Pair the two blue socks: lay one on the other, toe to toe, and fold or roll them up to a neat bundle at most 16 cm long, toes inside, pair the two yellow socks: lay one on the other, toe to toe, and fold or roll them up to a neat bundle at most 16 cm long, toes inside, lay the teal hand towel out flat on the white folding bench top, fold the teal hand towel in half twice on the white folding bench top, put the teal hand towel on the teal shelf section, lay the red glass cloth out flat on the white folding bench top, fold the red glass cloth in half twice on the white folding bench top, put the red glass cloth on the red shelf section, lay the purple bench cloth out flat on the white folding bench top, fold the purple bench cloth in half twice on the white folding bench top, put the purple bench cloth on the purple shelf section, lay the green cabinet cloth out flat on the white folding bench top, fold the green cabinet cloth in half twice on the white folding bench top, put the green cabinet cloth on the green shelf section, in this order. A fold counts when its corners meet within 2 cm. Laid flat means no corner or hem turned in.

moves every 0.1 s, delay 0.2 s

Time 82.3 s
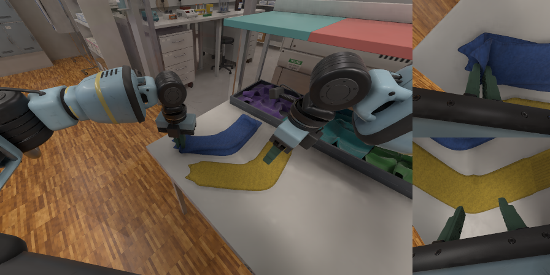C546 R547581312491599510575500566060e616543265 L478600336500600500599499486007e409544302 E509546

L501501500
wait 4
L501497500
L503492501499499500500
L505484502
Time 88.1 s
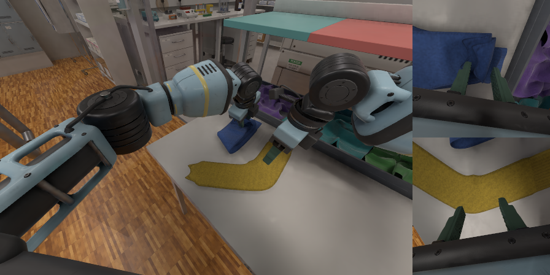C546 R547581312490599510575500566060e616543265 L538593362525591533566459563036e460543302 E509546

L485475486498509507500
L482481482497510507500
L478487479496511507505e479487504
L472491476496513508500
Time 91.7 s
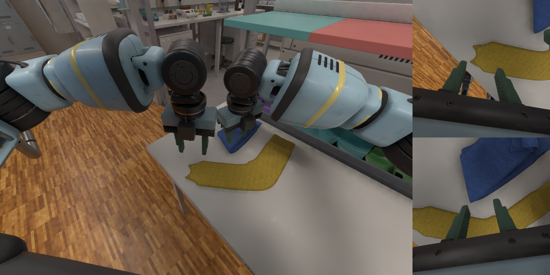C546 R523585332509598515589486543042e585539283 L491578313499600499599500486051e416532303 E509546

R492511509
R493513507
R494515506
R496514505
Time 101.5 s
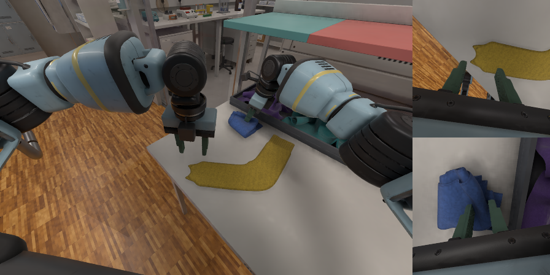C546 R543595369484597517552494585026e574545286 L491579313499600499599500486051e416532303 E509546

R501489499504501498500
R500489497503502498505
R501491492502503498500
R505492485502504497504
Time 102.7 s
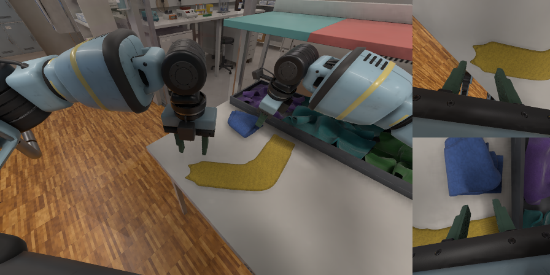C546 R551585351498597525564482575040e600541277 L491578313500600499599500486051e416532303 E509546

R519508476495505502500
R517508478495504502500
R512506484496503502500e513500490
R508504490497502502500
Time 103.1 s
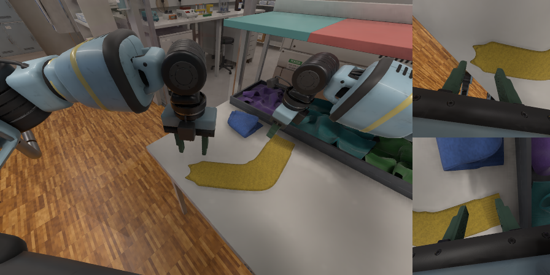C546 R559588340497598519570488570048e610543270 L491578313500600499599500486051e416532303 E509546

R504502496
R501501499499500500505
hold
hold
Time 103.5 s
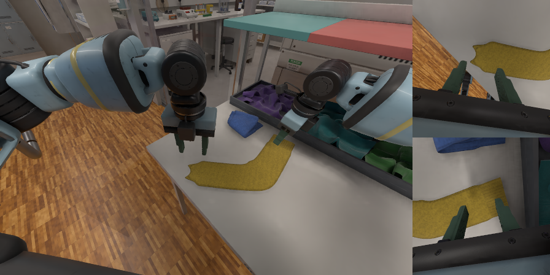C546 R563590336495599515573493568048e614544267 L491578313500600499599500486051e416532303 E509546

R500500500500500500497
hold
hold
R501501501499500499500 L502505498500500500503
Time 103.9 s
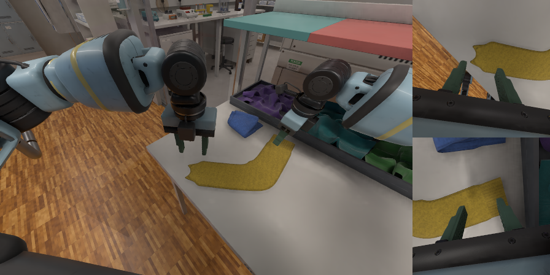C546 R563590336496599515573493568050e614544267 L491578313499600499599500486051e416532303 E509546

R502503501497500499495 L506510497500500499496
R503506502495499499500 L510516495
R503508502494499498500 L512521493
R504509502494499498500 L513524492
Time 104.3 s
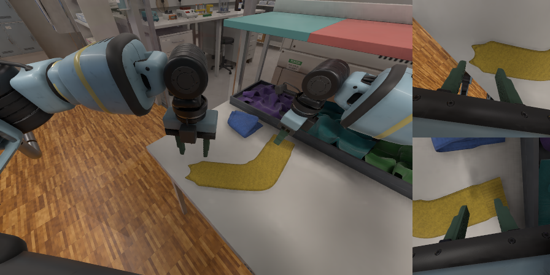C546 R564591336496599513573494568045e613544268 L493580312500600499599500486047e416533304 E509546

R504509503494499498495 L513525493500501500496
R504509502495499498500 L511522495
R502509501496499499500 L508519496
R501508500 L504514498
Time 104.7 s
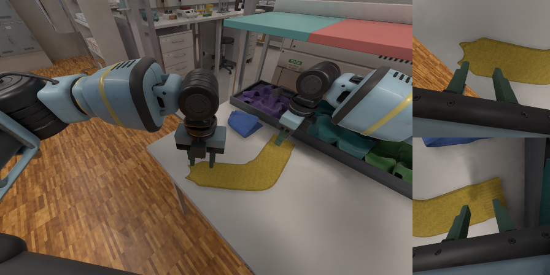C546 R565594337499600504571498570040e609545271 L498590309500600499599500486043e421539305 E509546

R500507500 L501511499
R500506500 L499509500
R500506500 L499509500
R500506500 L500508500
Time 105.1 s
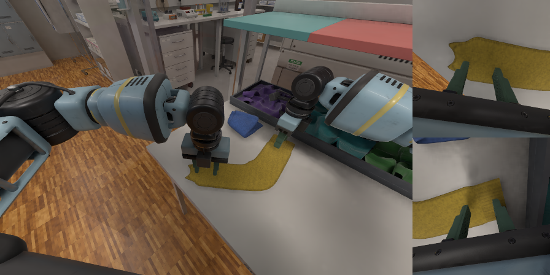C546 R566598337500600500571500571040e607546272 L500597308500600499599500485043e423542305 E509546

R500505500 L500506500
R500504500 L500504500
R501503501 L500503500
hold
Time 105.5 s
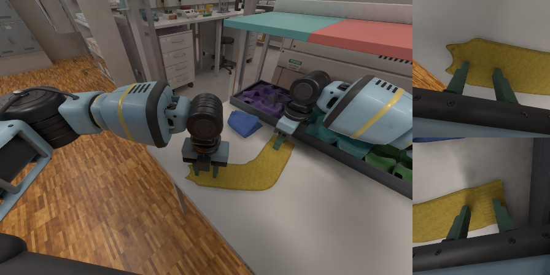C546 R566600337500600500571500571040e607547272 L500600308500600499599500485043e423544305 E509546

R500501500
hold
hold
R499502499500500499493 L501502500500500500492
R498503498500500499490 L502503500500500500490
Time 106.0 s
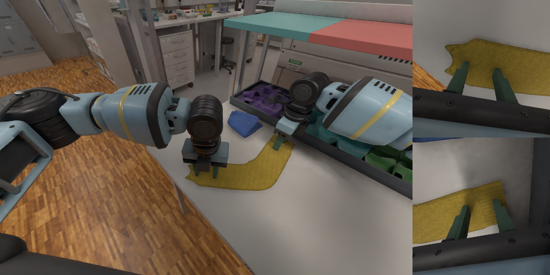C546 R566601337500600500571500571040e607548272 L500601308500600499599500485043e423545305 E509546

R498503498 L503503500499500500493
R499503499500500500491 L503503500499500500490e503498501
R498503498 L503503499
R498503498499500500495 L503502499500500500494
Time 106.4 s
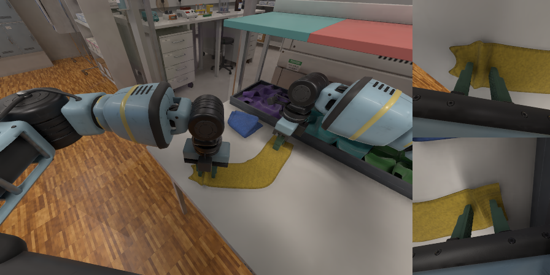C546 R565601337501600500571499571024e607548272 L501601308501600499599499485024e424545305 E509546

R498503498 L504503499
R498503498500500500494 L504503500500500500494
R498503498 L504503499
R498503498500500500496 L503503499500500500496
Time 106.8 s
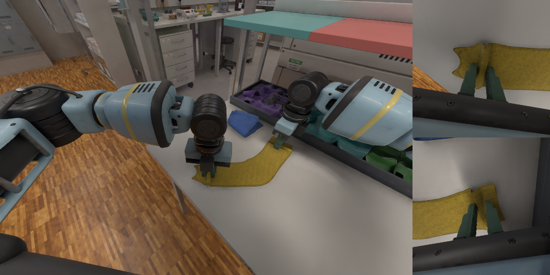C546 R564600336501600500571500571011e608547272 L502600308501600499599499486012e425543306 E509546

R498503498 L503503499
R498503498e500498499 L503503500499500500495
R498503498e500498500 L504503500
R497503498 L504503500500500500500
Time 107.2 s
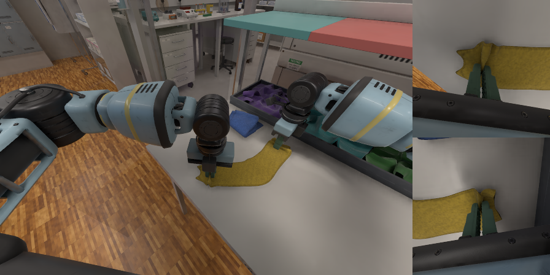C546 R564600335501600501571499571005e608548272 L503600307501600499599499486004e426543306 E509546

hold
hold
R500503500
hold
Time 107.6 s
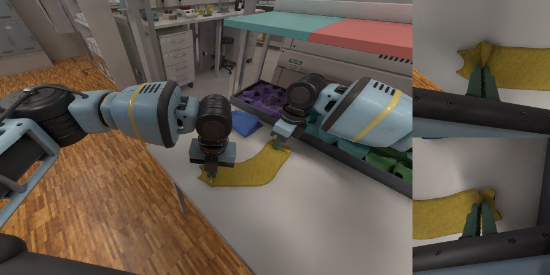C546 R563601335501600501571499571005e608547272 L504600308500600499599500486003e427544306 E509546

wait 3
R500500499500500500500 L501500499
R500496498501500500500 L502496498
R501490498503500499500 L503490496
R501484497505500498500 L503484495
R500479497506500497500 L503480494
R500478497506500497500 L503478493
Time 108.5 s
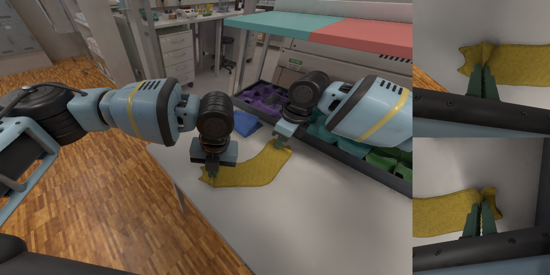C546 R563598333502600503571496571005e609546271 L505597306501600499599499486003e428542306 E509546

R500478497505500498500 L504478493
R500478497504500498500 L504478493
R499477497504500498500e502486498 L504477492
R498476498504500498500e501484498 L503476490
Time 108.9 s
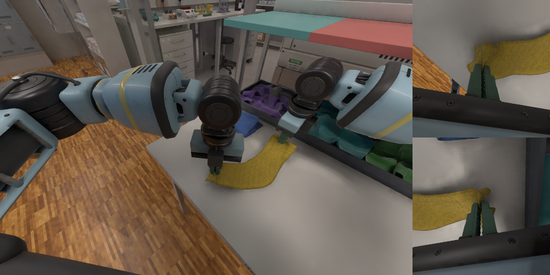C546 R563588332506599512570488570005e612542269 L507588303501600499599499486003e429538306 E509546

R497474497503499498500 L503474489
R497472497503498498500 L503473489
R497474497502497498500 L503474489
R497476497502497498500 L503476490
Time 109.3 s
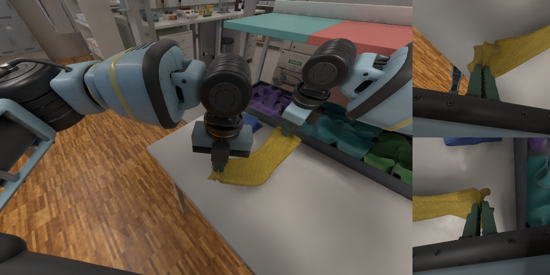C546 R562579331509598517569482570005e612537268 L508579300501600499599499486003e431533306 E509546

R497482498502498499500 L501482492
R499488499501499499500 L501488494
R500495500
hold
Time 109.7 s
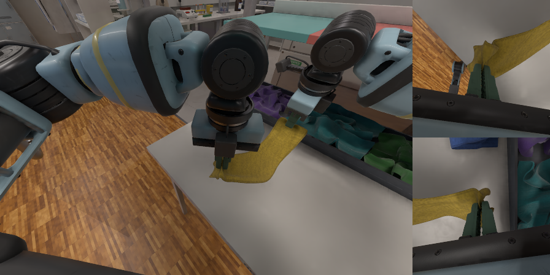C546 R561569330510597521566478572005e612533268 L509569296501600499599499486003e433528305 E509546

L500500500
hold
hold
hold
